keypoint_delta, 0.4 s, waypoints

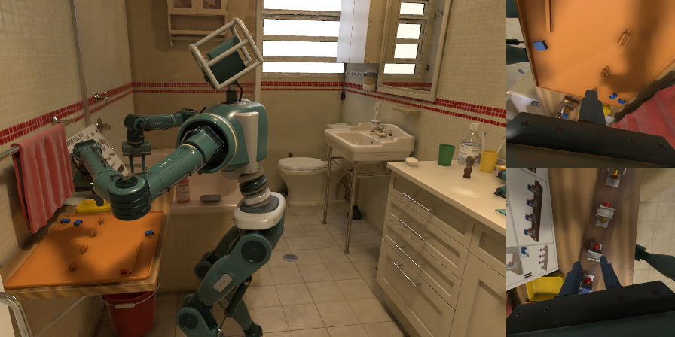R -483 459 1424, -6 98 17, 94 0 34, 34. L -489 452 1051, -10 91 40, -97 0 -24, 0. Base. Camera 590, 0 30 95, 100 -2 0

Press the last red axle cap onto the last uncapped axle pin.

R500500500 L501500500 B500500544
